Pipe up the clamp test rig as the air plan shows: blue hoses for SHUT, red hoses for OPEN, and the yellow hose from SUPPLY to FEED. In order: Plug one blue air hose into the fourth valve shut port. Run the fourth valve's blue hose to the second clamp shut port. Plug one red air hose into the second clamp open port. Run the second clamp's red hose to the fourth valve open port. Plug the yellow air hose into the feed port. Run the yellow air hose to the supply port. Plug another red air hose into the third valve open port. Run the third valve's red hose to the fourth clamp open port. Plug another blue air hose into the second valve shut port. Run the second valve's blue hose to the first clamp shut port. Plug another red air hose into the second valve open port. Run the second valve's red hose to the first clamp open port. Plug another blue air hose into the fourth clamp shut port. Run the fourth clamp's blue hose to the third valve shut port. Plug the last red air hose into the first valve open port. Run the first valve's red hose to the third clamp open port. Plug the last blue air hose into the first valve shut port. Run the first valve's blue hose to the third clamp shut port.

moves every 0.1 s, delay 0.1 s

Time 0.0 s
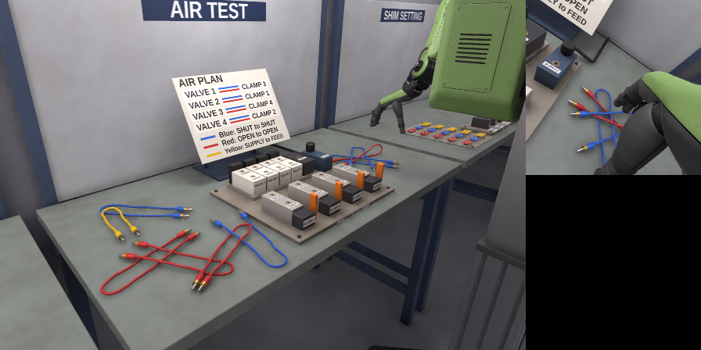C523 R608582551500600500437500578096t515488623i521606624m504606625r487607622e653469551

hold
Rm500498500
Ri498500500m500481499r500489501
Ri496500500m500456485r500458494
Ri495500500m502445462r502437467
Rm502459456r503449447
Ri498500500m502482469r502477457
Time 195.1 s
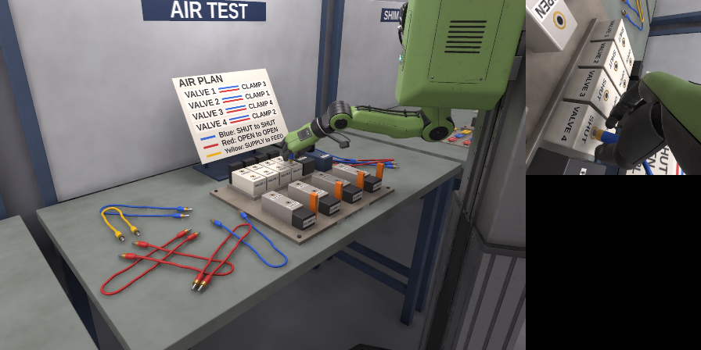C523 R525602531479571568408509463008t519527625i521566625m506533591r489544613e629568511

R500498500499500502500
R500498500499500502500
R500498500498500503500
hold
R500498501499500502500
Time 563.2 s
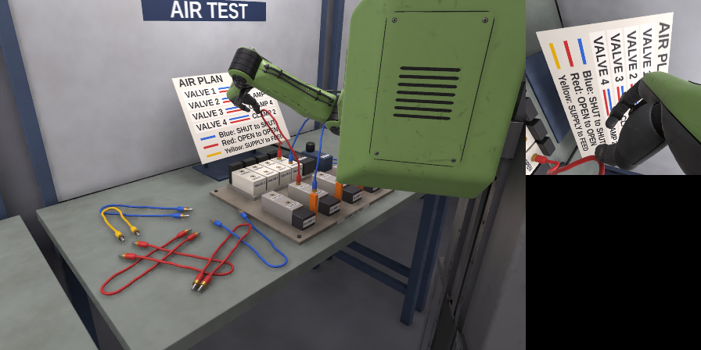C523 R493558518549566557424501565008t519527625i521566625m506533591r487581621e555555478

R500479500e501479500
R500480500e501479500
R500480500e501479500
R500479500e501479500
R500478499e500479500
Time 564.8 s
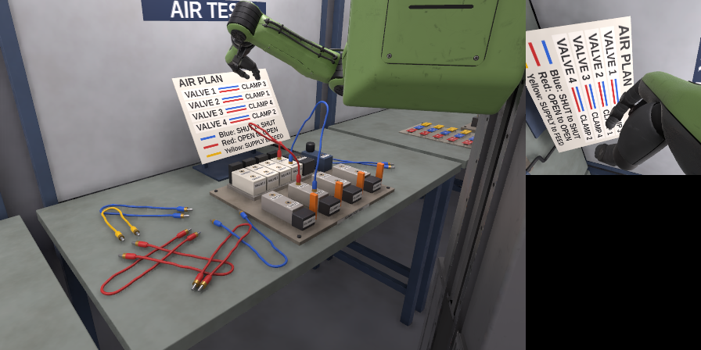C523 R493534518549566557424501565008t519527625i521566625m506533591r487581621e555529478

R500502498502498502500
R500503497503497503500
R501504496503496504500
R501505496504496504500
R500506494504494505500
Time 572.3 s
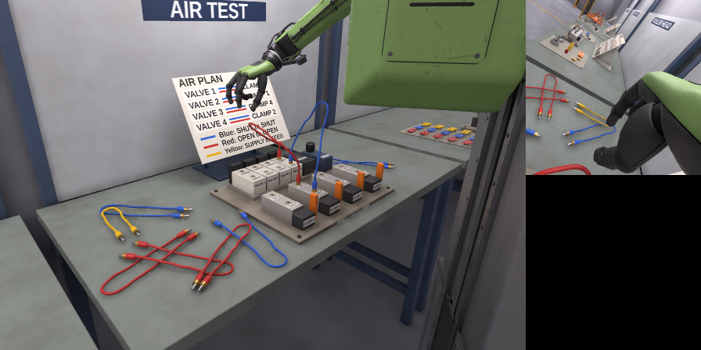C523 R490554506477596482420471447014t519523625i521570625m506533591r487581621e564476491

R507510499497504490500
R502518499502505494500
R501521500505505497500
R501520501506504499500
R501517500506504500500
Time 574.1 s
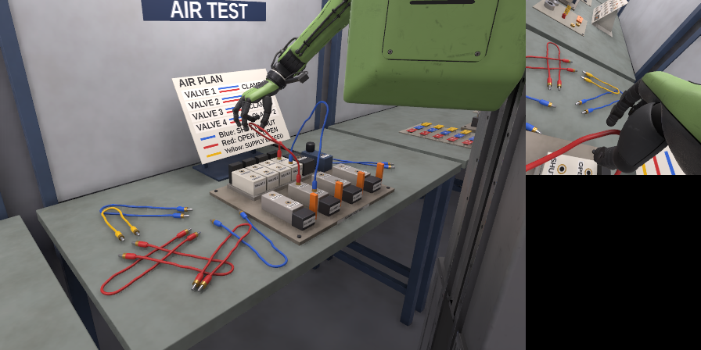C523 R494570507486599494411485458012t519524625i521569625m506533591r487581621e564477491

Ri500492500
Ri499492500
Ri499494500
Ri500496499
hold
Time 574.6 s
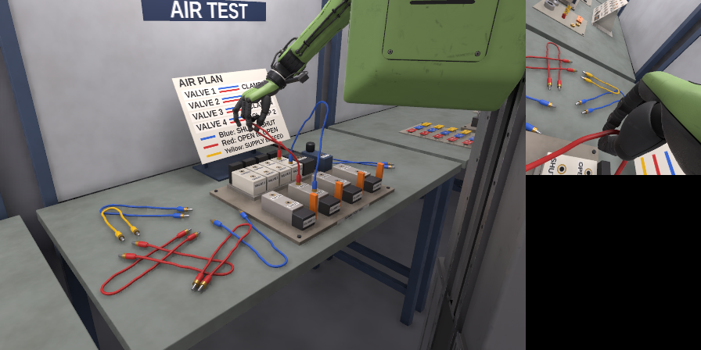C523 R494570507486599494411485458000t520538625i521556626m506534592r487581621e564477491

hold
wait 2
R501498500498501501500
R502496501496502502500
R503494503494502503500
R505492504492503503500
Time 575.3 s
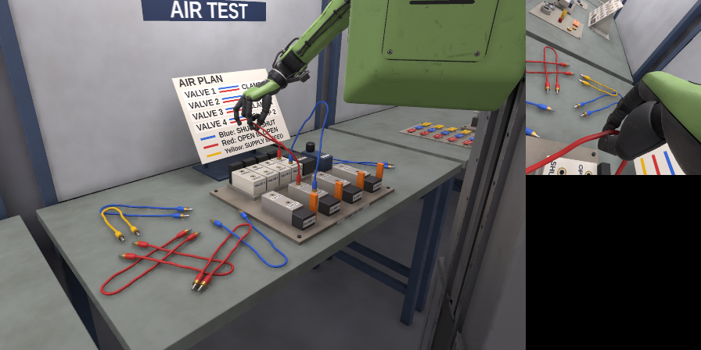C523 R495569507484598490410482460000t520538625i521554625m506534592r487581621e565478491

R509489505491502503500
R512486507491501503500
R515485508491500502500
R517484508492499502500
R518485508494498501500
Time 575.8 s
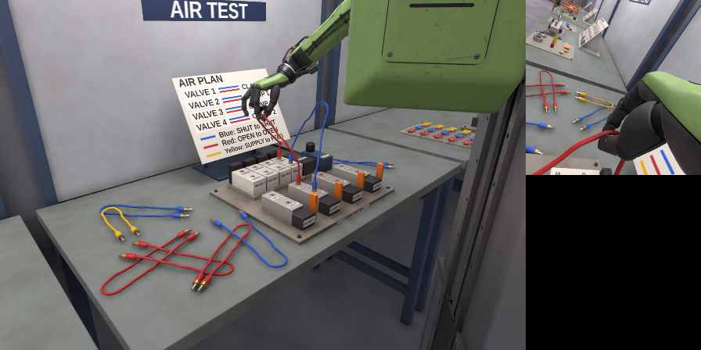C523 R500562510479594474411471466000t520538625i521554625m506534592r487581621e569482491

R518487509494498501500
R519488509494498501500
R520489509495498501500
R521491509496499501500
R521492509497500501500
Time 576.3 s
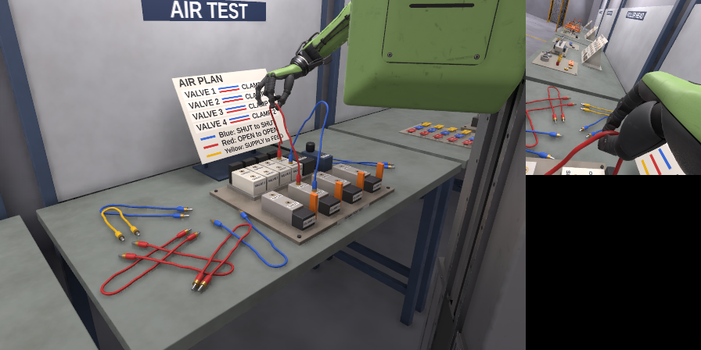C523 R511555515478591464413465466000t519537625i521554625m506534592r487581621e571484490

R522494508498501501500
R522495508
R523497509499501500500
R523498510500501500500
R522500510501501500500
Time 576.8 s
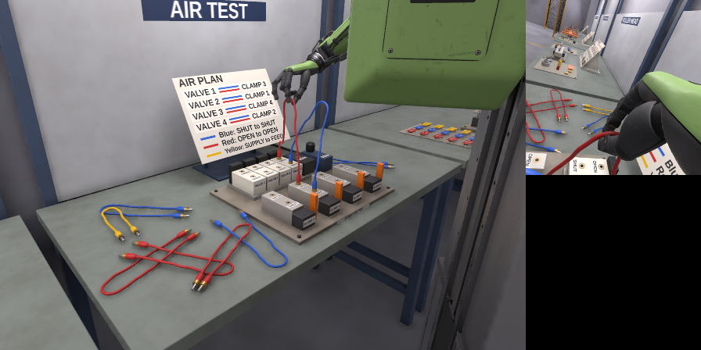C523 R523553520476589462413463469000t519537625i521554625m506534592r487581621e574487490

R522501509502501499500
R521503508502502499500
R519504507502502499500
R517505505502502499500
R514505504502501499500
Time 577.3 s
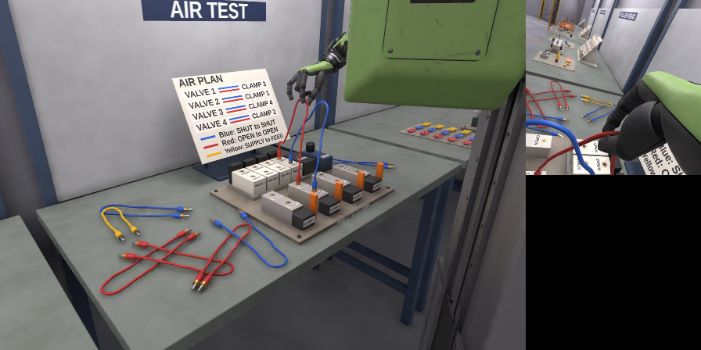C523 R535554525475591466411465471000t519537625i521555625m506534592r487581621e576489489

R512505503502501499500
R509504503
R505502501501500500500
hold
hold
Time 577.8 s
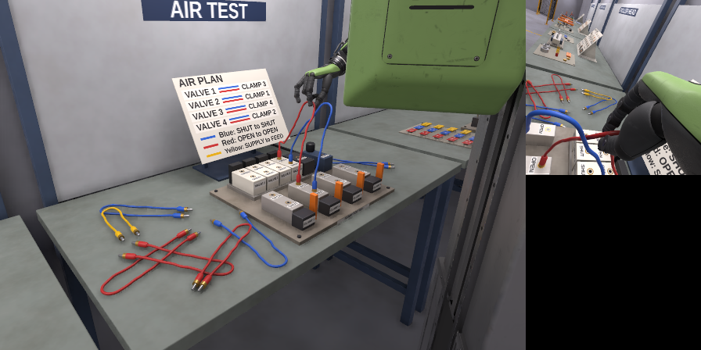C523 R540557527475592469411466471000t519537625i521555625m506534592r487581621e578492488

hold
Rt500491500i499508501
hold
Ri499508500
Ri500508500
Ri501505499
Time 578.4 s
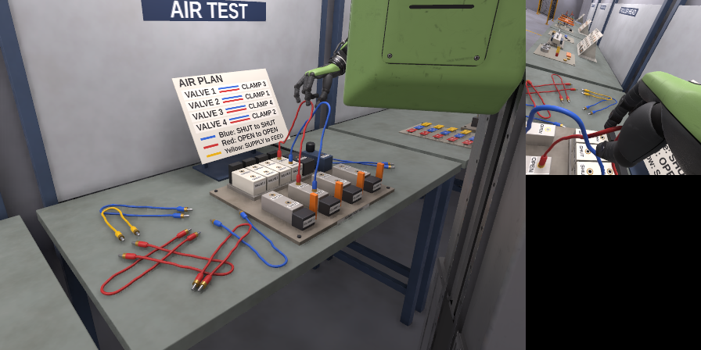C523 R539557527475592469411466471004t519529625i520563626m506533591r487581621e578492488

hold
hold
Ri500499500
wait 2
R500497500e501496500
R500491500e501489500
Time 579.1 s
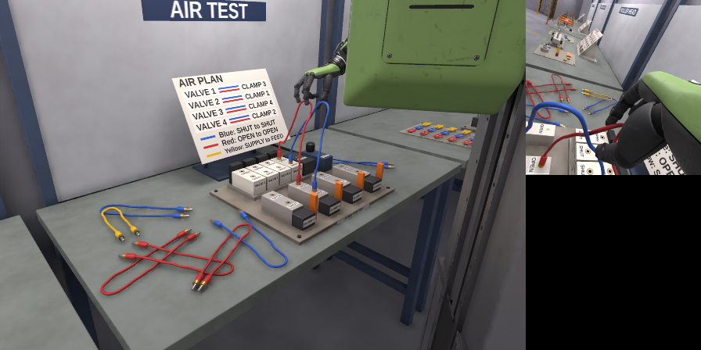C523 R539556527476592469411466471007t519528625i521567626m506533591r487581621e578492488

R500483499e500483500
R500477498e500479500
R500476499e500478500
R500479499e501479500
R500486499e501484500
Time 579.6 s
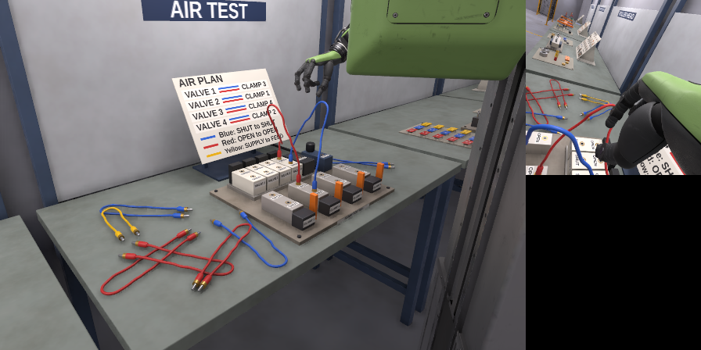C523 R539546527475592469411466471007t519528625i521567626m506533591r487581621e578483488

hold
hold
hold
hold
hold
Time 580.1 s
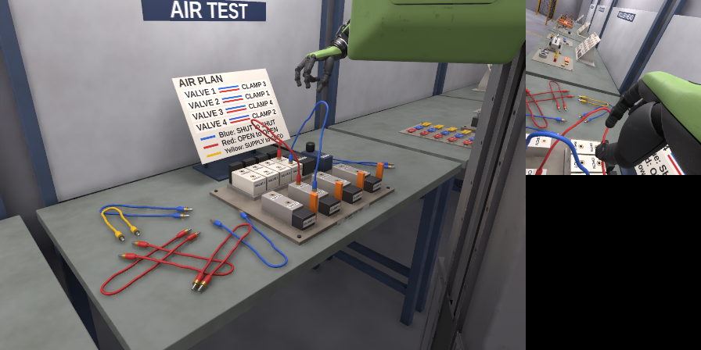C523 R540544527476592469411466471007t519528625i521567626m506533591r487581621e578479488

hold
hold
R499496499499500500500
R498493498498499500500
R497490496497498501500
